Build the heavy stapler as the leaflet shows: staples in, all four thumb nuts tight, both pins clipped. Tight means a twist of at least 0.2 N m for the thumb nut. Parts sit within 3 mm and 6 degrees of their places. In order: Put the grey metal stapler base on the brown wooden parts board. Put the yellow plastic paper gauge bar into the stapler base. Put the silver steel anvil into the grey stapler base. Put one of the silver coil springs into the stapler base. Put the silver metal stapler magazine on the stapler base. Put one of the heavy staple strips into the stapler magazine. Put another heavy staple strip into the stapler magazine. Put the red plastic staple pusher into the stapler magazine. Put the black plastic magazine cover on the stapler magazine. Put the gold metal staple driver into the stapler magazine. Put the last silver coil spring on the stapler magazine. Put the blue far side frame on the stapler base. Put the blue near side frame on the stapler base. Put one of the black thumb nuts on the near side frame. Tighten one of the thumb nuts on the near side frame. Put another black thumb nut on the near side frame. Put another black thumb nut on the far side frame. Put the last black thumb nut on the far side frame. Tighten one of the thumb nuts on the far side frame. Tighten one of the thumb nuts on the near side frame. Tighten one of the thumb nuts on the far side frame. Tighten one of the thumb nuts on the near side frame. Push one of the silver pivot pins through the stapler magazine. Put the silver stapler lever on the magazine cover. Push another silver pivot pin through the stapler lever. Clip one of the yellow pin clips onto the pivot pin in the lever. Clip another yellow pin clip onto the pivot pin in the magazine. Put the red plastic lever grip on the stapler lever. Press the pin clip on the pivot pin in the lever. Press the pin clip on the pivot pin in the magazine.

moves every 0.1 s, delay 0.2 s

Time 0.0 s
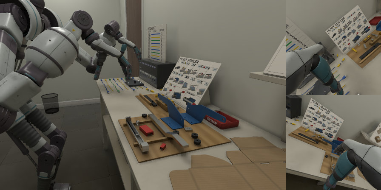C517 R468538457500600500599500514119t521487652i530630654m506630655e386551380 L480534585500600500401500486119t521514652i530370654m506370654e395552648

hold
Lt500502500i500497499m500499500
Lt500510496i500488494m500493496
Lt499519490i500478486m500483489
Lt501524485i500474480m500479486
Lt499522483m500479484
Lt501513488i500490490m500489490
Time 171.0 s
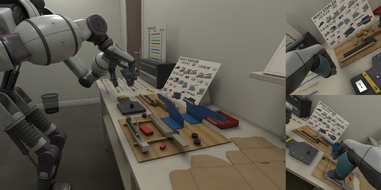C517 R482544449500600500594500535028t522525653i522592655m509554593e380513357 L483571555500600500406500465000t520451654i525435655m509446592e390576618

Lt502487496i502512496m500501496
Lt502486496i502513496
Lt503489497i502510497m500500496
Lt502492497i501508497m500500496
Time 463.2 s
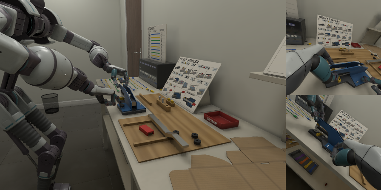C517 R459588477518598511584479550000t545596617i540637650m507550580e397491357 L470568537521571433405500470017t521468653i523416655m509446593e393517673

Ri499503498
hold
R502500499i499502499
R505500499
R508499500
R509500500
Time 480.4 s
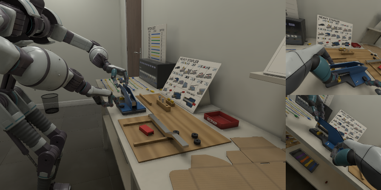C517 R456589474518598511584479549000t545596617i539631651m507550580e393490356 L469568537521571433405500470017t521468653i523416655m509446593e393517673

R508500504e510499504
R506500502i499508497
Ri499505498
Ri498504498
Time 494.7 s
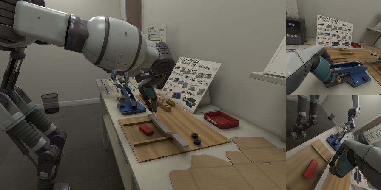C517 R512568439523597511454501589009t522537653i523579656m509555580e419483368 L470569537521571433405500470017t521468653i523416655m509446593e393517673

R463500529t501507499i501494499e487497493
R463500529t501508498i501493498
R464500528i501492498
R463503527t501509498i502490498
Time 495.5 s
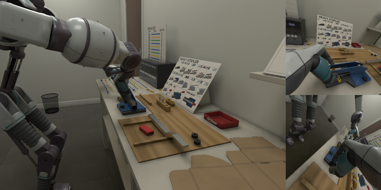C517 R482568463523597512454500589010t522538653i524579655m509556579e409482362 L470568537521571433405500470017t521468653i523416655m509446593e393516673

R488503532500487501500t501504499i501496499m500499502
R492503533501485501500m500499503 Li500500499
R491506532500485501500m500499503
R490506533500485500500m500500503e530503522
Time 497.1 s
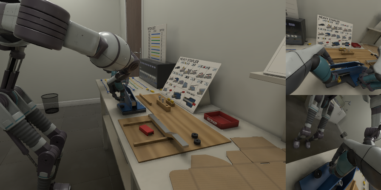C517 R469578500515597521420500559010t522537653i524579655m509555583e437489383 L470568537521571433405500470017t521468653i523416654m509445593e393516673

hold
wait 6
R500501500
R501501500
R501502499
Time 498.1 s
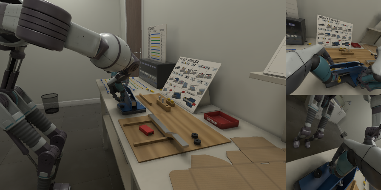C517 R470579500515597521420500559010t522537653i524579655m509555583e437489383 L470568537521571433405500470017t521468653i523416654m509445593e393516673

hold
R500502499
R501502500
R501503500
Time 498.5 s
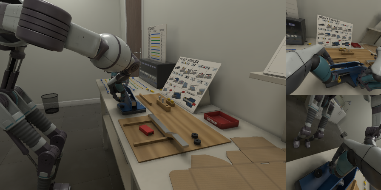C517 R470579500515597521420500559010t522537653i524579655m509555583e437489383 L470568537521571433405500470017t521468653i523416654m509445593e393516673

R500503500
R500503500
R500502500
R500502500
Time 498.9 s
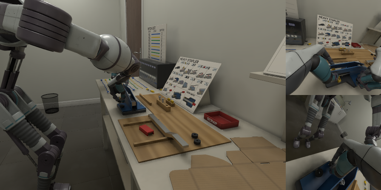C517 R470580500515597521420500559010t522537653i524579655m509555583e437490383 L470568537521571433405500470017t521468653i523416654m509445593e393516673

R500503500
R500503500
R500503500
R500503500
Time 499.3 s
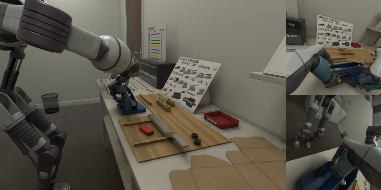C517 R470581500515597521420500559010t522537653i524579655m509555583e438491384 L470568537521571433405500470017t521468653i523416654m509445593e393516673

hold
R500502500
Rt501506499i500495499
hold
Rt501507498i501494498m500500499
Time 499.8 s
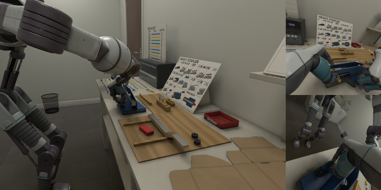C517 R470582500515597521420500559010t522537653i524579655m509555583e438491384 L470568537521571433405500470017t521468653i523416654m509445593e393516673

Rt501508498i501493498m500500497
Rt501509498i501492498
Ri501491498m500500497
Rt501509498
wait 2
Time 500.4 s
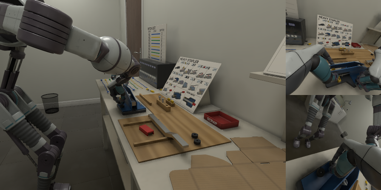C517 R470583500515597521420500559009t522538653i523579655m509555579e438491384 L470568537521571433405500470017t521468653i523416654m509445593e393516673

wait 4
R500501500500502500500t501511497i502490497
R500501500500505500500i502489497e499497498
R500501501500509500500t501512497
R499501501500512500500
R499501501500514500500t501511497
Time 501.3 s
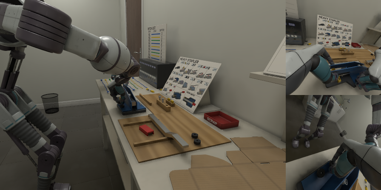C517 R470583500516597520422500563009t522538653i524579655m509555579e437491383 L470569537521571433405500470017t521468653i523416654m509445593e393517673

R499501501500516500500
R500501501500516500500e491495492
R500501501501516500500
R500500501501516500500
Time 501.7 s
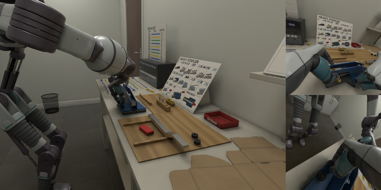C517 R470583500520597516437500578009t521537653i524578654m509555579e434490380 L470568537521571433405500470017t521468653i523416654m509445593e393517673

R500501500501516499500t502511498i500493499m500501499
R501500501500516499500t504511497i501492498
R500500501500516500500i501493498e496494495
R500501501500515500500t503512497i501491498
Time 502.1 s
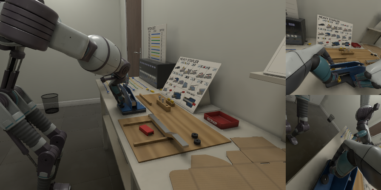C517 R470583500523597512456500590009t521538653i524578655m509556579e431488377 L470568537521571433405500470017t521468653i523416654m509445593e393516673

R500501501500515500500t502510498i500493499
R500500501500515500500i500492498
R500501501500514499500t502512497i501491498
R500501501500511499500
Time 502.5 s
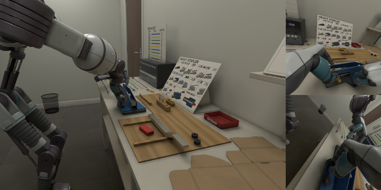C517 R470583500525597506476500597009t522537653i523578655m509556578e429486375 L470568537521571433405500470017t521468653i523416654m509445593e393517673

R500501501501507500500
R501501501501504500500
hold
hold
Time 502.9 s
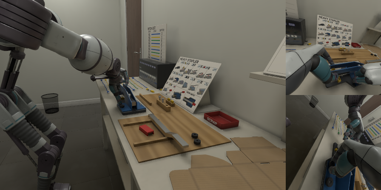C517 R470583500525597503490499599009t521537653i523577655m509556578e427487374 L470568537521571433405500470017t521468653i523416654m509445593e393517673

hold
Rt502506499i501496499
Rt500501500i500501500
Rt500499500
hold
Rt500499500i500501500
R500500500
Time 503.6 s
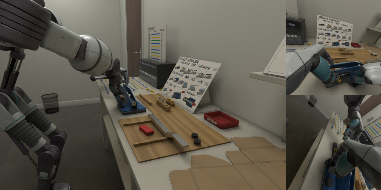C517 R470583500526597503491499600012t521535653i524578655m509556578e427487374 L470568537521571433405500470017t521468653i523416654m509445593e393517673

Rt500496500i499505500m500500501
Rt500494500i499507500m500500502
Rm500497509
Rt500499500m500499510
Rm500500507
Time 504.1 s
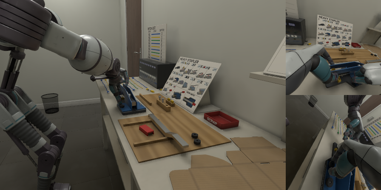C517 R470583500526597503491499600017t521532653i523582655m509556579e427487374 L470568537521571433405500470017t521468653i523416654m509445593e393517673

Rm500500503
Rm500500503
Rm500500503
Rm500500503
Rm500500503
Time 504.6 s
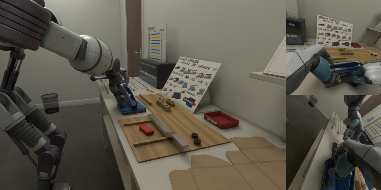C517 R470583500526597503491499600019t521530653i523586655m509554589e427487374 L470568537521571433405500470017t521468653i523416654m509445593e393517673

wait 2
R500498500
R500495500
R500490499e500492499
R499485498
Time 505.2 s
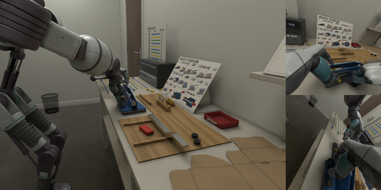C517 R470583500526597503491499600019t521530653i523586655m509554593e427487374 L470568537521571433405500470017t521468653i523416654m509445593e393517673

R496478493
R494473487
R496472477
R501476469
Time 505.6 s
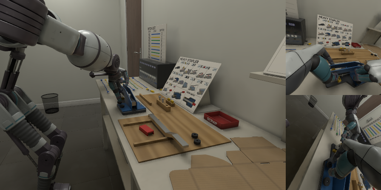C517 R470577499526597503490499600019t521530653i523586655m509554593e425484372 L470568537521571433405500470017t521468653i523416654m509445593e393517673

R512483462
R519490459e473493484
R523493457499500501500 Le500498499
R523493458
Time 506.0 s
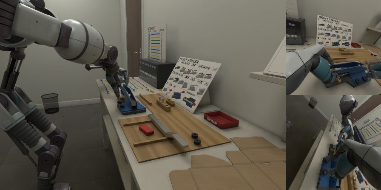C517 R470567488526596503490499600019t521530653i523586655m509554593e413481364 L469568537521571433405500470017t521468653i523416654m509445593e393517673

R523492459500501501500
R522498460500503502500
R527498466501508503500
R530501472502514505500
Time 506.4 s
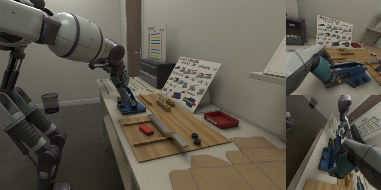C517 R479564470525597503491499600019t521530653i523586655m509554593e404478359 L470569537521571433405500470017t521468653i523416654m509445593e393516673

R531502476502516506500
R531502477502517506500
R531502477503517506500
R531503477503517506500
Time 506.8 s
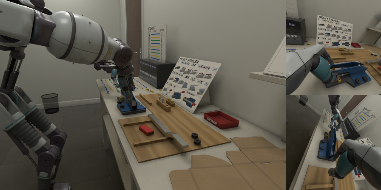C517 R490564458520598503507496600019t521530653i523586655m509554593e401479358 L470568537521571433405500470017t521468653i523416654m509445593e393516673

R530503477503517506500
R530503477503517505500
R530502477503517505500
R530501478503516506500
